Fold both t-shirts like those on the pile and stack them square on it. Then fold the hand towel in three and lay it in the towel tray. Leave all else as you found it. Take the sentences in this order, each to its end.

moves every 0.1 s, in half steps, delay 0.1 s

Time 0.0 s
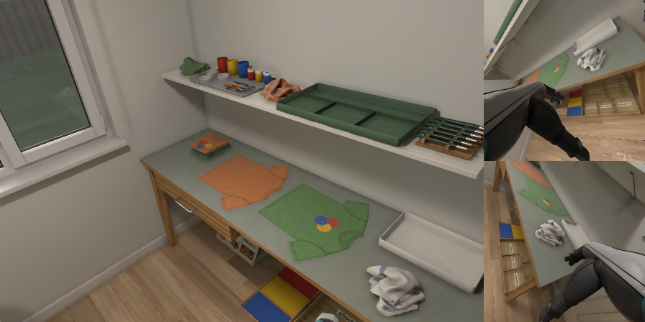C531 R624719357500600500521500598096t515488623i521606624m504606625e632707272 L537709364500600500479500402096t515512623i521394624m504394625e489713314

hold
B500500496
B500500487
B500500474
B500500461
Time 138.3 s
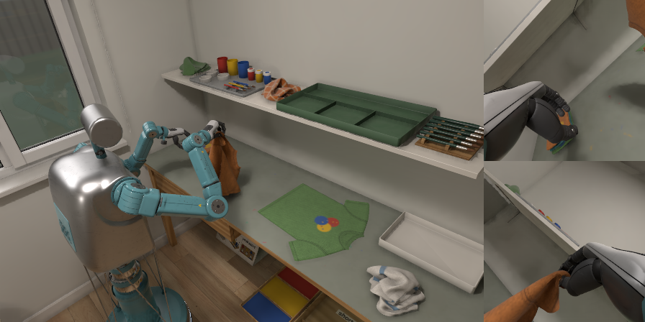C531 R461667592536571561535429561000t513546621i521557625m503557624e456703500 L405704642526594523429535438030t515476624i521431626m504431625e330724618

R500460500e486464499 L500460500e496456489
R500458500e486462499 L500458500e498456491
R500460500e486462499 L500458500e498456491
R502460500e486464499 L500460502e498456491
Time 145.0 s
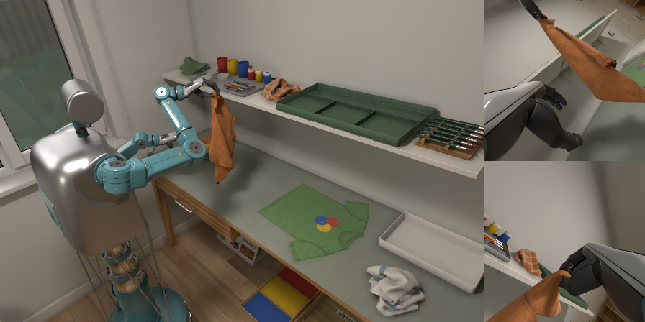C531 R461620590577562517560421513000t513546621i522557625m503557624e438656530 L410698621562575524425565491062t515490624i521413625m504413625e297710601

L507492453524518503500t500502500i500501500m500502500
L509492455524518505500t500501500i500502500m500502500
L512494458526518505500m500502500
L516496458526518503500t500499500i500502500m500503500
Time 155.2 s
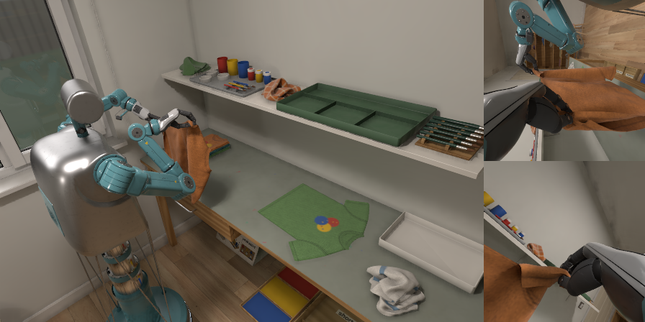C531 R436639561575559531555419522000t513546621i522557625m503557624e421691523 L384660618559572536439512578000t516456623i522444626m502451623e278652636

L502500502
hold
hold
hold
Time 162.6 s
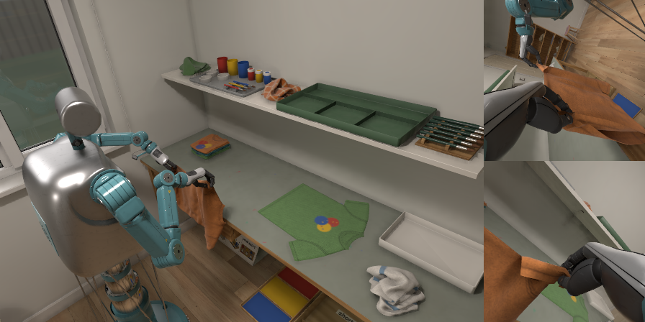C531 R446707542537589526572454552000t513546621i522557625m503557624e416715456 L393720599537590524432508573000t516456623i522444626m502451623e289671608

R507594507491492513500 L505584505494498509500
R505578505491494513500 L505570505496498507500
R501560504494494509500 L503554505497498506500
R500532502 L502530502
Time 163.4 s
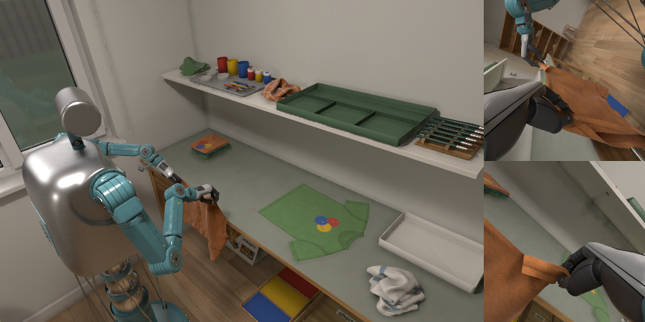C531 R446728543526594522572466560000t513546621i522557625m503557624e415715448 L393739600531593521431507572000t516456623i522444626m502451623e295680605

hold
hold
L500498502
hold
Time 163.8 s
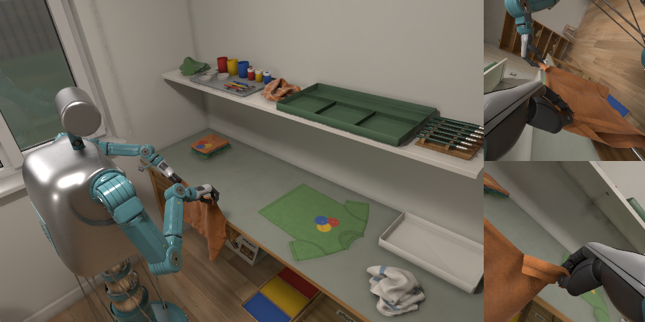C531 R446728543526594522572466560000t513546621i522557625m503557624e415715448 L393739600531593521431507572000t516456623i522444626m502451623e295680605

hold
hold
hold
hold
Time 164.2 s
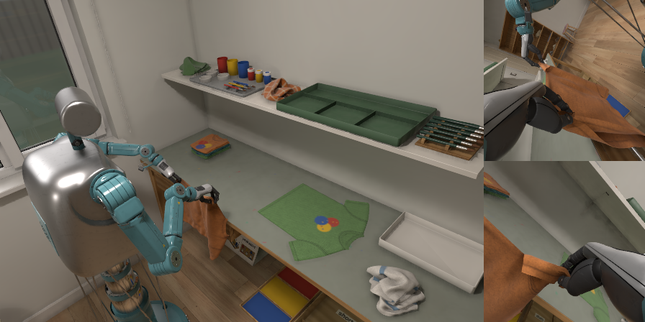C531 R446728543526594522572466560000t513546621i522557625m503557624e416715448 L393739601531593521431507572000t516456623i522444626m502451623e295680605

hold
hold
hold
hold
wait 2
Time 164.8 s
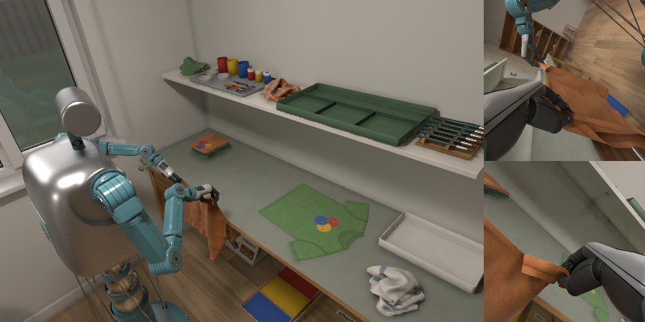C531 R446728543526594522572466560000t513546621i522557625m503557624e415715448 L393739601531593521431507572000t516456623i522444626m502451623e295680605

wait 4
R507510516 L504506509
R516522532500498498500 L512514521
R525534548500496498500 L518520534502500498500e522506502
R531540559503494496500 L520524543503500496500e526508501
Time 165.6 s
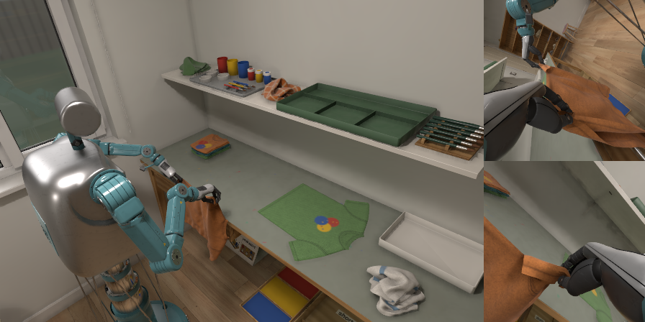C531 R449732547527594522571465561000t513546621i522557625m503557624e416715450 L395741604531593521431507572000t516456623i522444626m502451623e296681605

R532540563503494496500 L523524549503500496500
R534536566505494497500 L525522552503500496500
R536534568505496495500e520486553 L524522554505500495500
R537534570507498493500e530478557 L524522554505500493500
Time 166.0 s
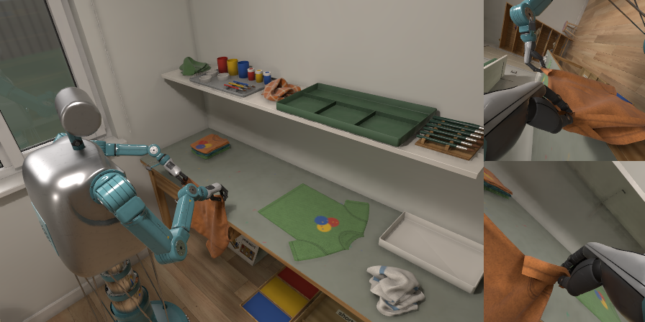C531 R456740561528593525568462563000t513546621i522557625m503557624e418714459 L400746614534591523431507572000t516456623i522444626m502451623e303683605

R537532572507500493500e521478561 L524518556506500491500
R539530573509500494500e507480569 L525516558508498491500
R538528575510500492500e498478575 L527514560508498491500
R539526571508500491500 L527512558508500491500
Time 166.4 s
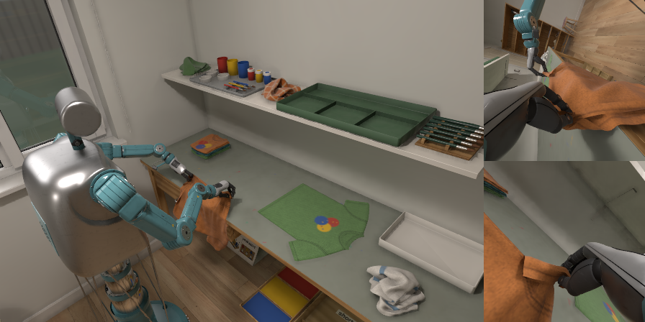C531 R464747576533590530566456561000t513546621i522557625m503557624e422710473 L406750626539588527431508572000t516456623i522444626m502451623e311686603

R533520559507500493500 L523508551505500493500
R526512546505500495500 L516504542505500495500
R513506525 L508500524
hold
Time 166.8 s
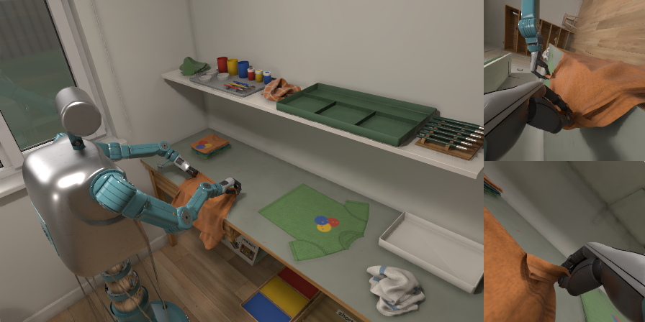C531 R471750588537587533564450559000t513546621i522557625m503557624e421704487 L410751636543585530432509573000t516456623i522444626m502451623e322687601

R500500500 L500500502
hold
hold
hold
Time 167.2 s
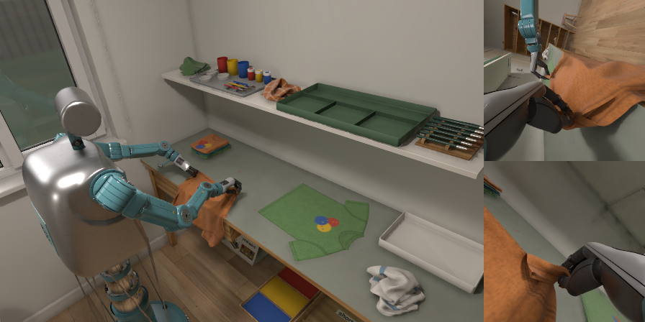C531 R471750588537587533564450559000t513546621i522557625m503557624e421703489 L410751636543585530432509573000t516456623i522444626m502451623e323687601

hold
hold
hold
hold
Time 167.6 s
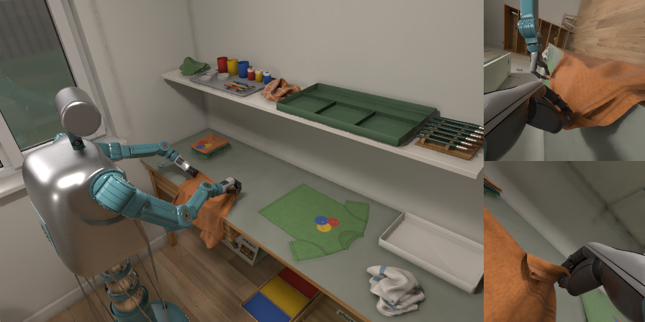C531 R471750588537587533564450559000t513546621i522557625m503557624e421703489 L410751637543585530432509573000t516456623i522444626m502451623e323687601

hold
hold
hold
hold
B504501500
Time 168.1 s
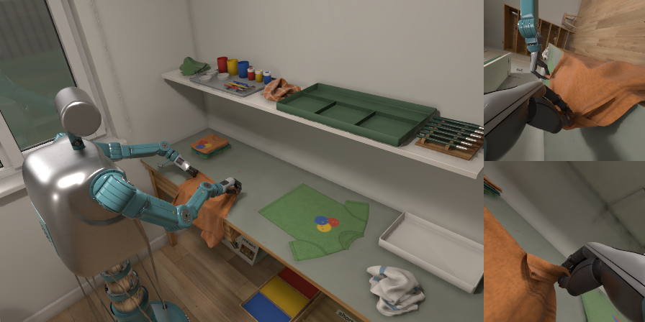C531 R471750588537587533564450559000t513546621i522557625m503557624e421703489 L410751637543585530432509573000t516456623i522444626m502451623e323687601

B514502500
B526504500
B538506500
B549508499
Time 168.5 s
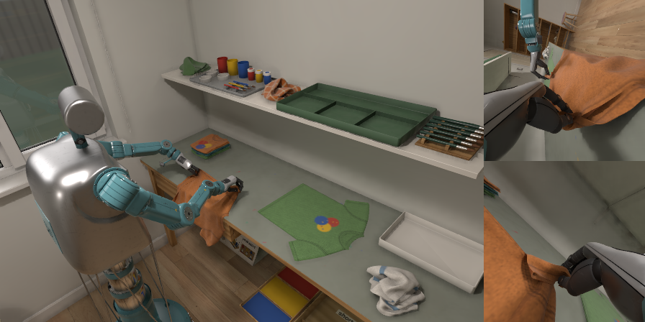C531 R474750593537587534564450559000t513546621i522557625m503557624e424703493 L413751641543585531432508573000t516456623i522444626m502451623e326687606

B556508499
B560509500
B560509500
B558509499
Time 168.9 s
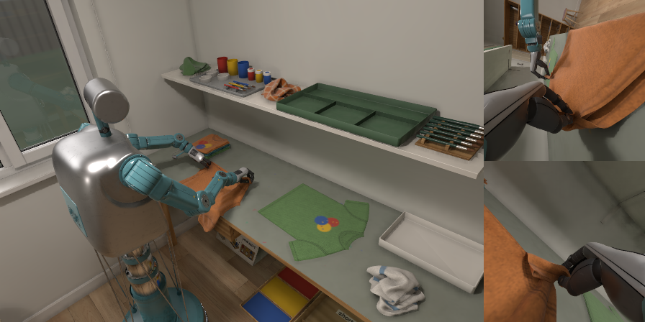C531 R489750612537587533564450559000t513546621i522557625m503557624e439703512 L429751660543585530432508573000t516456623i522444626m502451623e341687625

B553508499
B546507500
B536506500
B524504500
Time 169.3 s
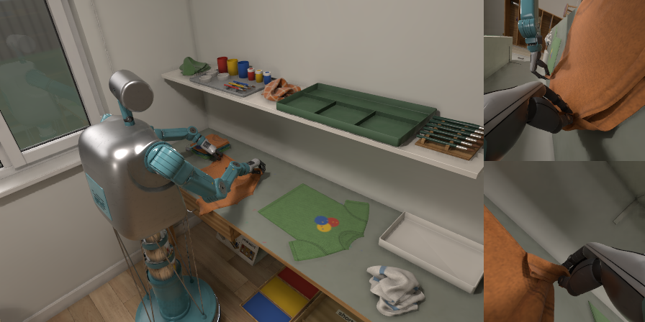C531 R503751629537587533564450558000t513546621i522557625m503557624e454703531 L443751677543585530432509573000t516456623i522444626m502451623e357687644

B511502500
hold
hold
hold
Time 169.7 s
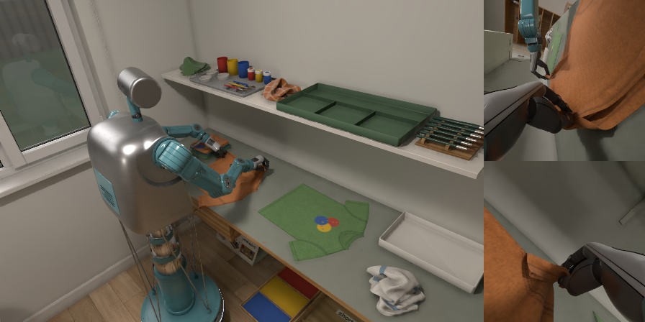C531 R509750636537587533564450558000t513546621i522557625m503557624e458703537 L448751685543585530432509573000t516456623i522444626m502451623e361687649

hold
hold
hold
hold
